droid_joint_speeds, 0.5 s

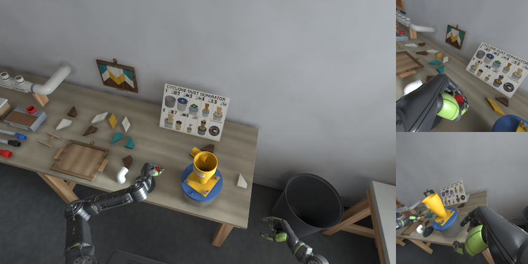R joints -1 59 40 102 113 -82 29, 386 -380 302, 1 89 -46, 100 -1 1, 24, tips 15 20 125, 15 74 126, 6 43 74, -10 40 66, -21 39 60. L joints 53 40 -54 119 15 -86 129, 567 142 205, 61 -50 -61, -61 -79 4, 0, tips 17 -37 122, 18 -50 124, 7 -46 60, -10 -43 56, -22 -42 51. Torso joints 401. Base. Camera 19 -116 1314, 60 10 -80, 26 -96 7

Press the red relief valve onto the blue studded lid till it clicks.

[0.00, 0.00, 0.00, 0.01, 0.00, 0.00, 0.01, 0.76, 0.000, 0.000, 0.000, 0.000, 0.000, 0.000, 0.000, 0.000, 0.000, 0.000, 0.000, 0.000, 0.000, 0.000, 0.000, 0.00, 0.01, 0.00, 0.00, 0.00, 0.00, 0.00, 1.00, 0.000, 0.000, 0.000, 0.000, 0.000, 0.000, 0.000, 0.000, 0.000, 0.000, 0.000, 0.000, 0.000, 0.000, 0.000, 0.000, -0.055, -0.243, 0.297]
